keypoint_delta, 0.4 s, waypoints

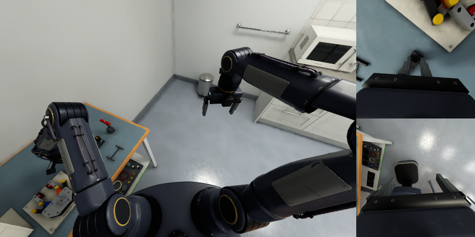R 173 404 361, 0 100 0, 100 0 8, 110. L -598 743 254, 0 100 0, -100 0 -9, 24. Base. Camera 774, 0 78 63, 100 0 0

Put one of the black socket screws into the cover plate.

R500500500 L502500500521499502474500498 B500500500
